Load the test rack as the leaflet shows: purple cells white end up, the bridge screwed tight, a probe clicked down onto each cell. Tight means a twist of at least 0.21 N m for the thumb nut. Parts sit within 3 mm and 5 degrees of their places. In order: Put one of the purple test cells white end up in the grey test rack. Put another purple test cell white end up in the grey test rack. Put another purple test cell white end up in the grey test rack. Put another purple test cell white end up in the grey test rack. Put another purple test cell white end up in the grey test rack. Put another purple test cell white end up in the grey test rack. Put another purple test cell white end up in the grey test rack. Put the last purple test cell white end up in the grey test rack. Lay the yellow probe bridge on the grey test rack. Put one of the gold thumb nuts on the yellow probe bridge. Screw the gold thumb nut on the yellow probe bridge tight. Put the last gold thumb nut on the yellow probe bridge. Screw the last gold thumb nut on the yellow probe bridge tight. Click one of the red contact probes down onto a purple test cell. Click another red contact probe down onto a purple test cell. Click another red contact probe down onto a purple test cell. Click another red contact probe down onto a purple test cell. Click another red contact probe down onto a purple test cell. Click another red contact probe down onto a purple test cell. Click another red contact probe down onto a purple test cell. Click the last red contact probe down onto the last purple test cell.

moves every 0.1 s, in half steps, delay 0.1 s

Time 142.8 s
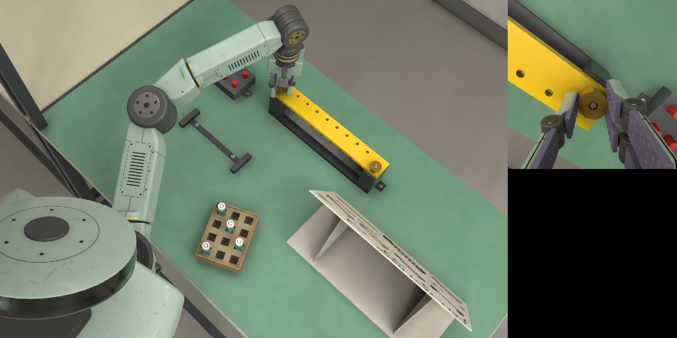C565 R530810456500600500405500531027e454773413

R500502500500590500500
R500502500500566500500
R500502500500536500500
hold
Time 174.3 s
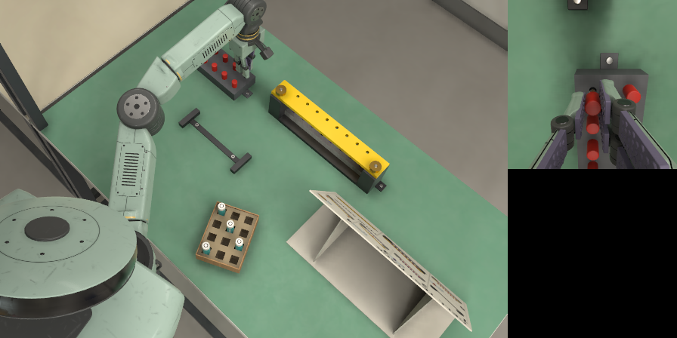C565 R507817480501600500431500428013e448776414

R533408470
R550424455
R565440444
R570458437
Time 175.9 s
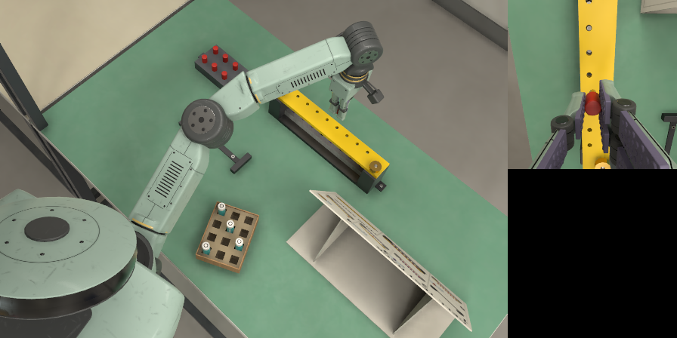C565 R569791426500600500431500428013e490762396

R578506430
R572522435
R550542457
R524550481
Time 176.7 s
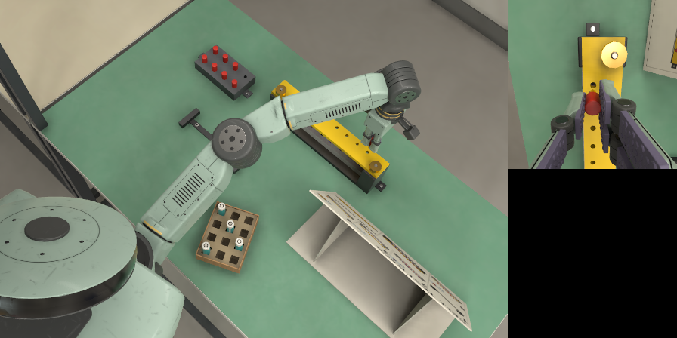C565 R584800412500600500431500428013e501766390

hold
hold
R500510500
R498522502
R498528502
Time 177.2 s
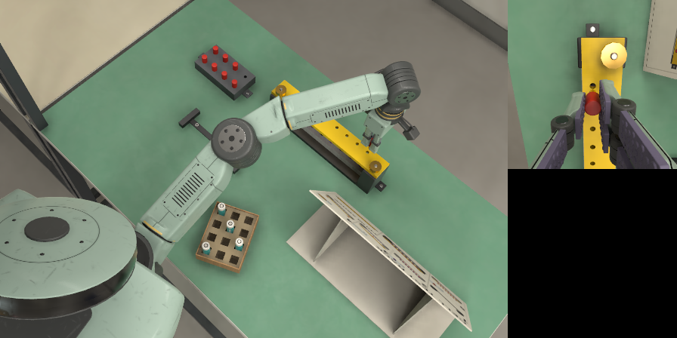C565 R584802412500600500431500428013e500768391

R500524502
R500526500
R500534500
R500534502
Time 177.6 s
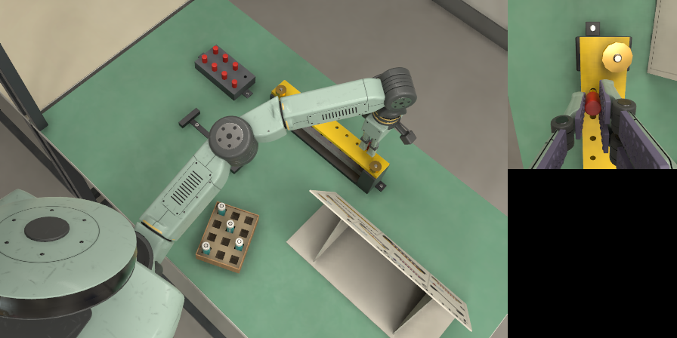C565 R584807412500600500431500428013e499770393

R500532502
R500528500
hold
hold
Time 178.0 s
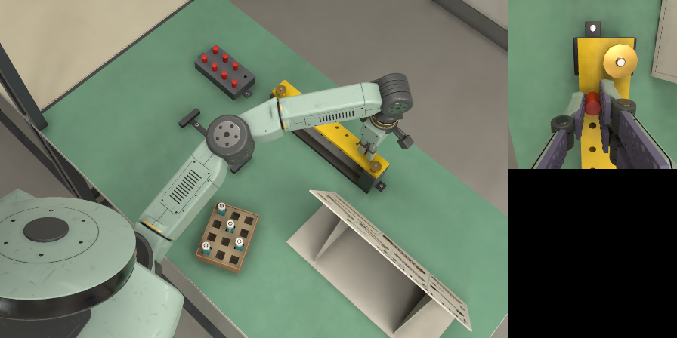C565 R584811412501600500431501428013e498771394

R500506502
R500498502
hold
hold
R500498500500500500511
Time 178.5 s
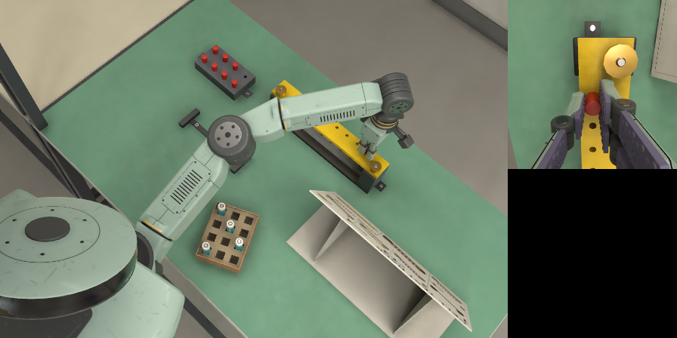C565 R584811412500600500431500428013e498771394

hold
hold
R500498500
hold
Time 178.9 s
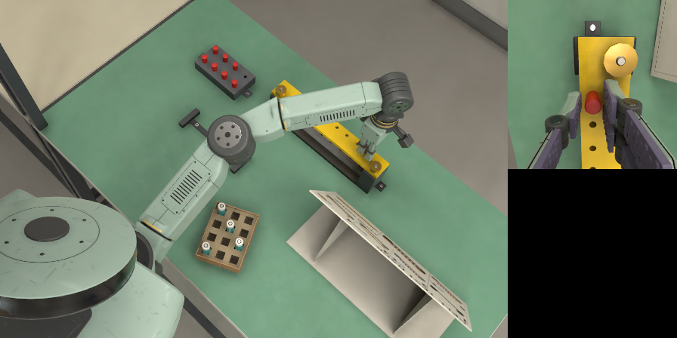C565 R584810412500600500431500428025e498771394

hold
hold
R500470500
R495440503
R474426517
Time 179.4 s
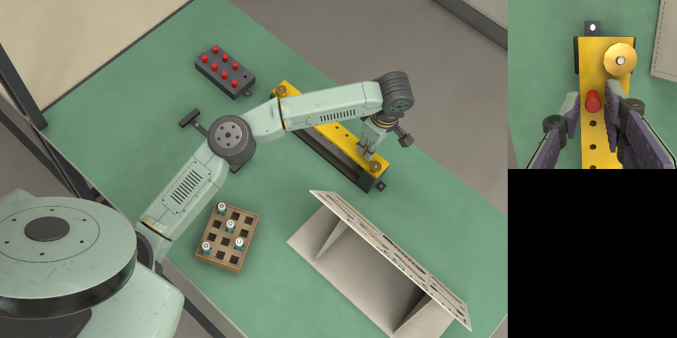C565 R584806412500600500431500428025e500768392

R450436537
R428460555
R414486562
R409504565
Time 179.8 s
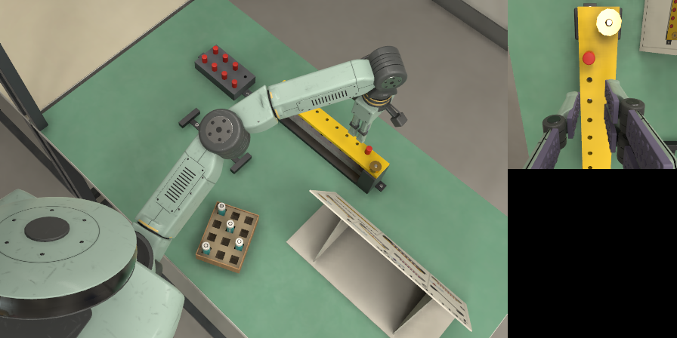C565 R572795421500600500431500428025e487763398

R411506563
R411508563
R409508567
R409508567
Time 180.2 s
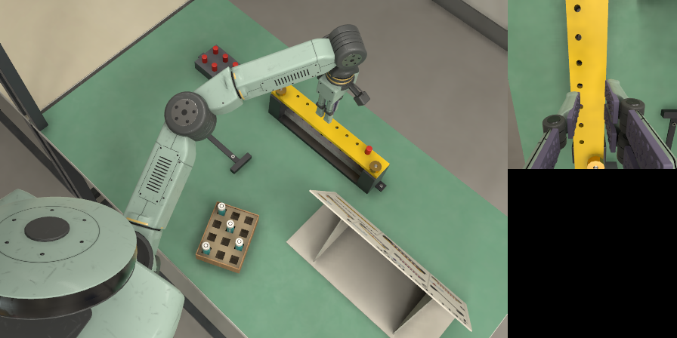C565 R553796434501600500431500428025e469764407

R409506565
R411506563
R409508565e437516518
R409510565e440516514
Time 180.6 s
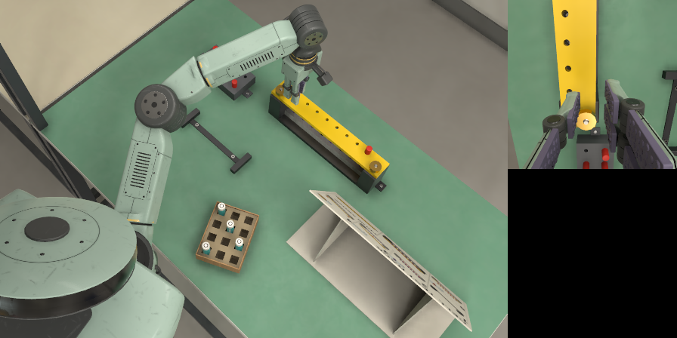C565 R533798448500600500431500428025e454766411

R413512564
R411516563
R414526560
R419546559
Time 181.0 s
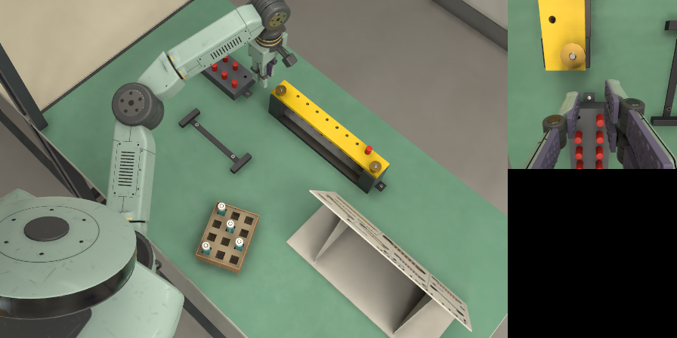C565 R514801462500600500431500428025e442769412

R428562553
R449580539
R466592526
R483588511
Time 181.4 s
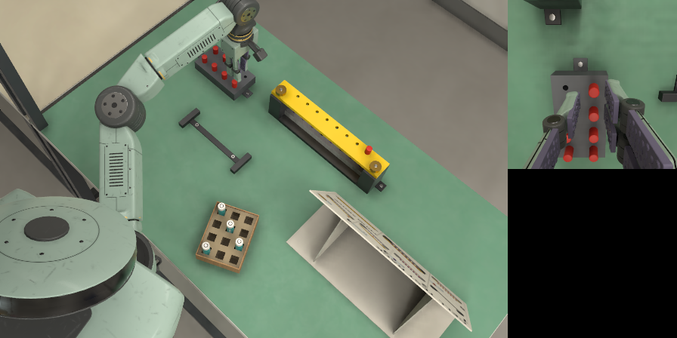C565 R500816471500600500431500428025e433777414

R495572503
R500538500
R500512500
hold
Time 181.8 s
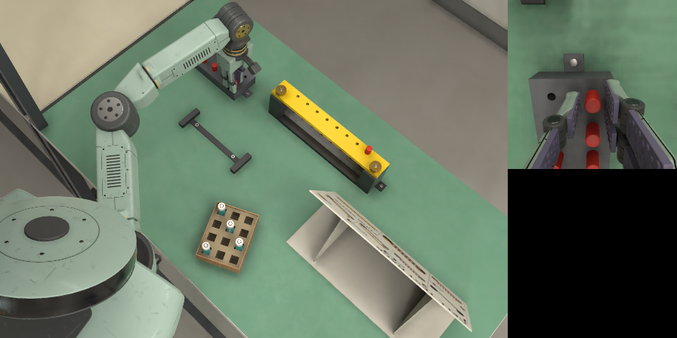C565 R498828472500600500431500428025e431782414

hold
R500500500500500500475
hold
hold
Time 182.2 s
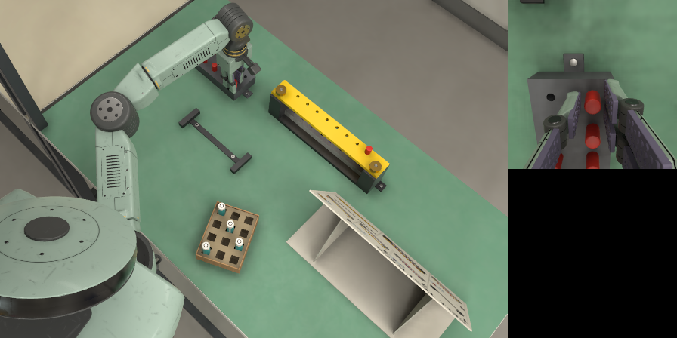C565 R498828472500600500431500428017e431782414

hold
hold
hold
hold
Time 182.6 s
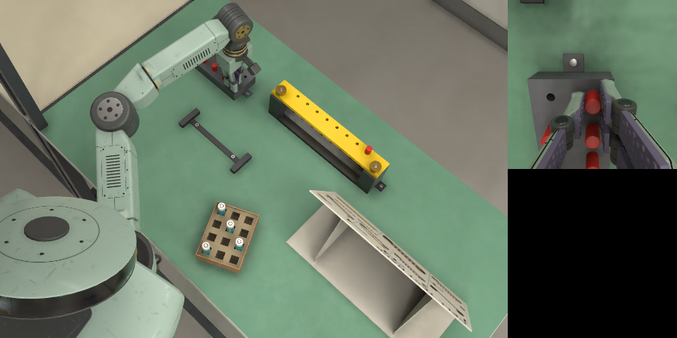C565 R498828472500600500431500428014e431782414

hold
hold
hold
R500470500
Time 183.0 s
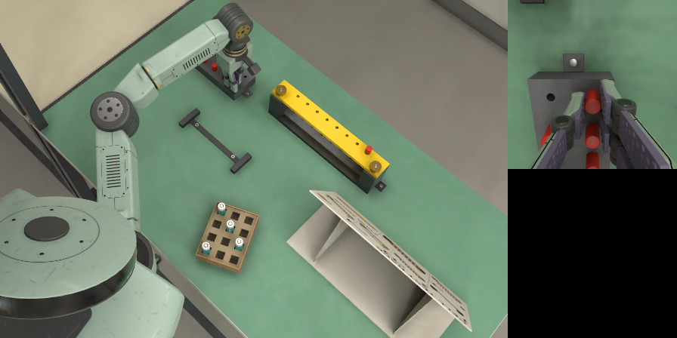C565 R498828472500600500431500428014e431782414

R502438498
R509410494
R519404486
R538410473
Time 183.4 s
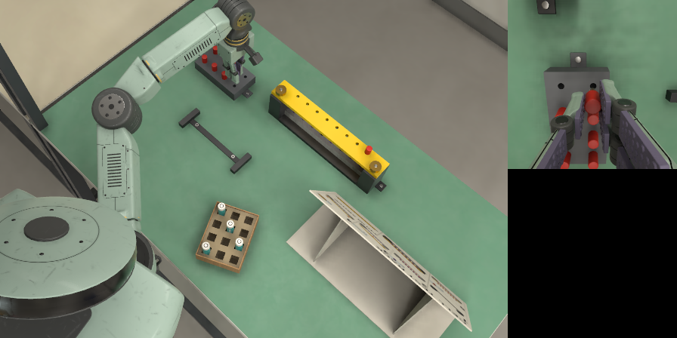C565 R500812471500600500431500428014e435774413

R557422459
R574440448
R583456442
R588472438
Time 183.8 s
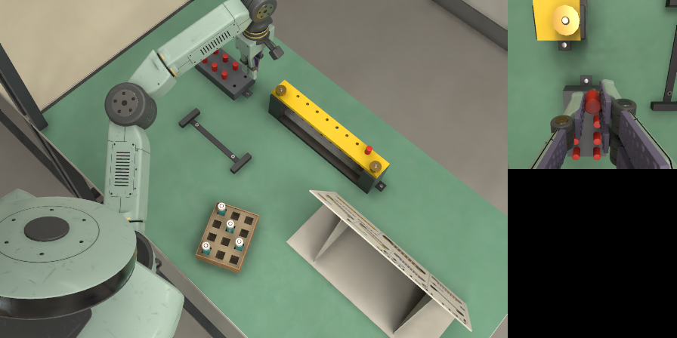C565 R515798461500600500431500428014e446766411

R590484439
R590490439
R591490437
R591490435
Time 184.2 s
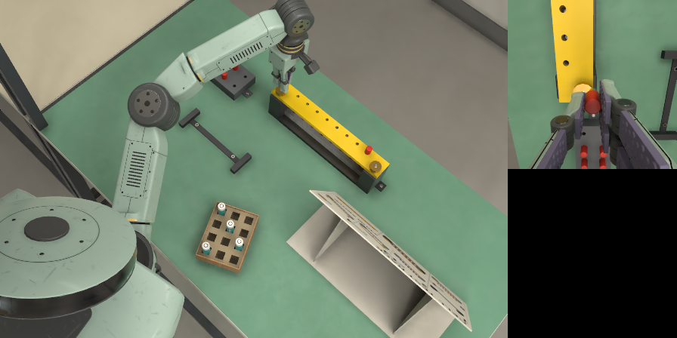C565 R535795448500600500431500428014e459764409

R593492435
R591492437
R591490437
R591490437
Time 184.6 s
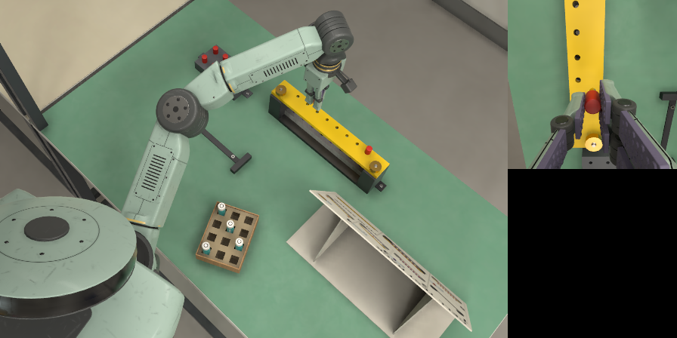C565 R555793434500600500431499428014e476763404

R591494437
R588508438
R581522443
R557542461
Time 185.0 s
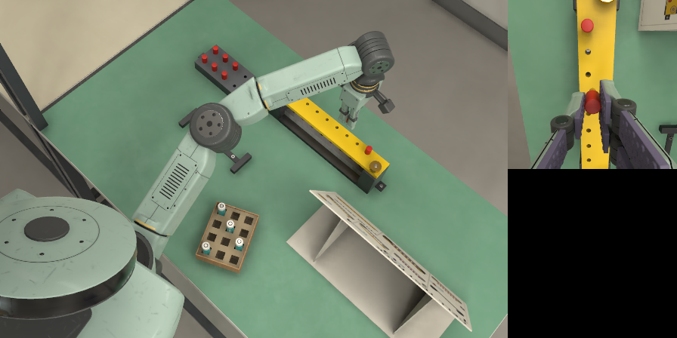C565 R574794421500600500431499428014e493764395

R529550479
R509536494
R502516498
hold
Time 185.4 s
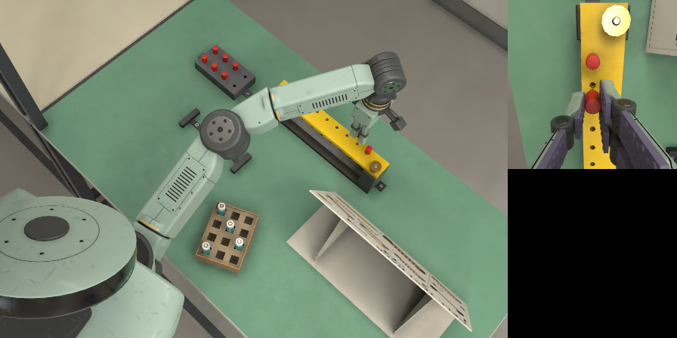C565 R578802418500600500431500428014e495767395

hold
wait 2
R498508502
R497518504
R497524504
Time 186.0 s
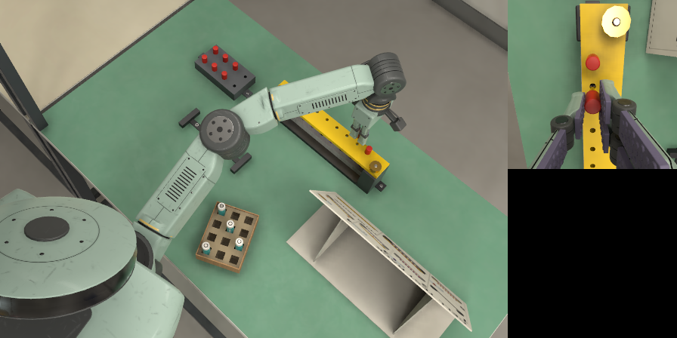C565 R578803418500600500431500428014e494768396

R500524500
R500528498
R500530500
R500532502
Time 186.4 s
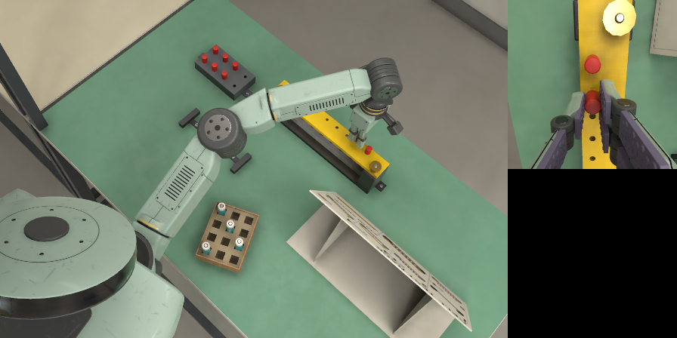C565 R578808418500600500431500428014e492770398

R500528502
R500526502
hold
R500512502
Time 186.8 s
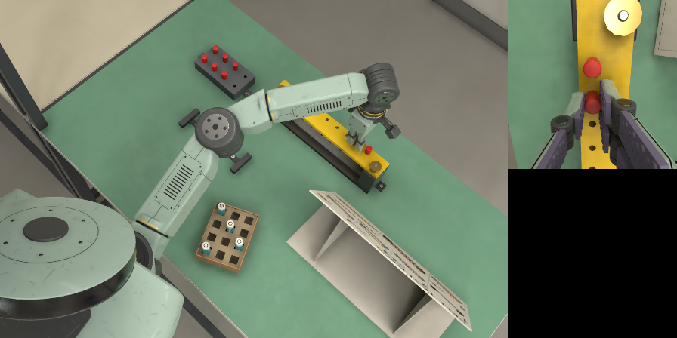C565 R578811418501600500431500428014e492771399

hold
hold
R500504502
R500498502
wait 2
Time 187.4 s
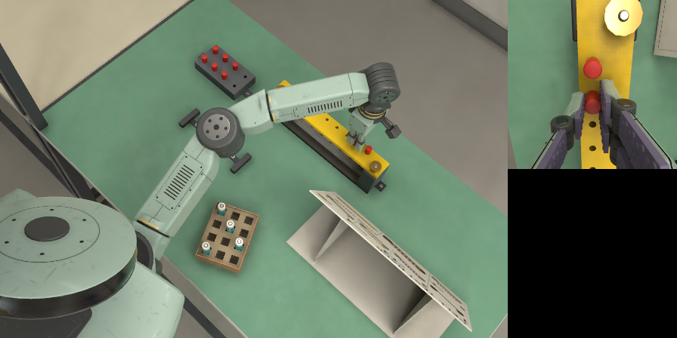C565 R578811418500600500431500428014e492771399

R500496502502500500511
hold
R500498500
hold
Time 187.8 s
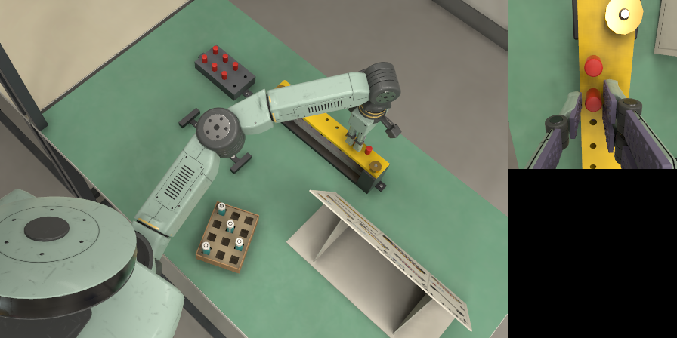C565 R578810419500600500431500428025e492771399

hold
hold
R500470500
R495440505
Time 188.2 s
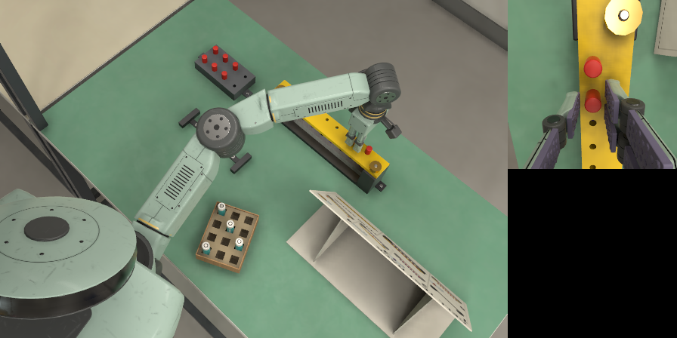C565 R578808419500600500431500428025e493770398

R476426519
R455434542
R434460562
R422488570
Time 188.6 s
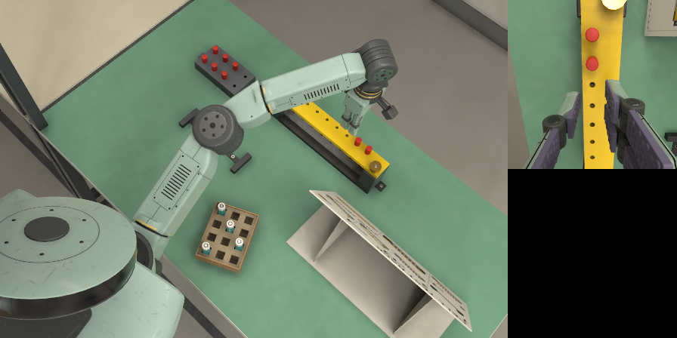C565 R569795426500600500431500428025e488764398

R418502573
R415506574
R418508573
R418508573
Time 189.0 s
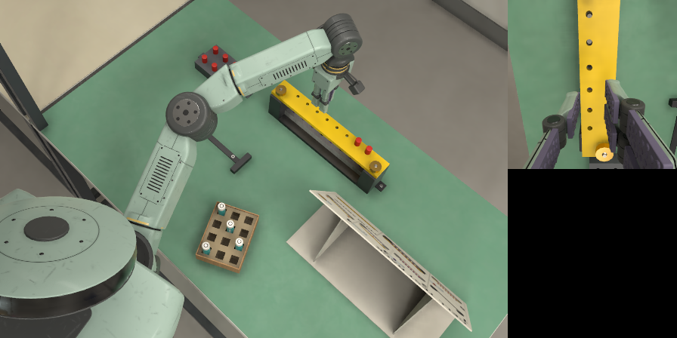C565 R551796442500600500431500428025e473764406

R420508573
R417508575
R415508574
R418506573
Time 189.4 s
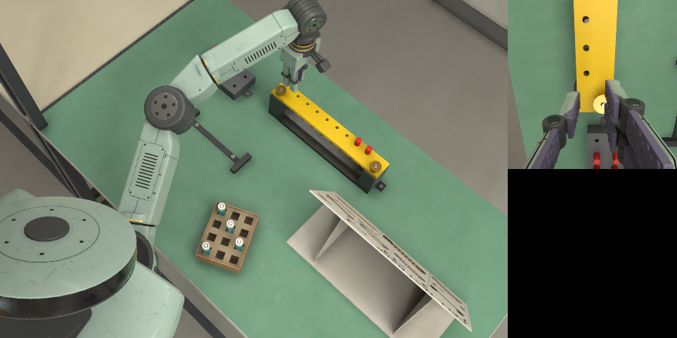C565 R533798458500600500431500428025e462766409

R417508575
R417510575
R420518573
R420528571
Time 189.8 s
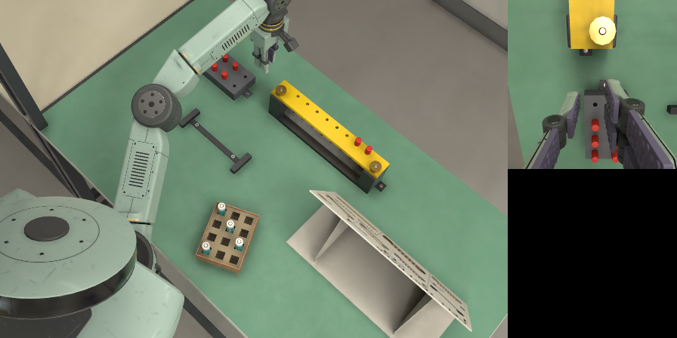C565 R515800473500600500431500428025e456767411

R428544565
R437560559
R452582545
R470594528
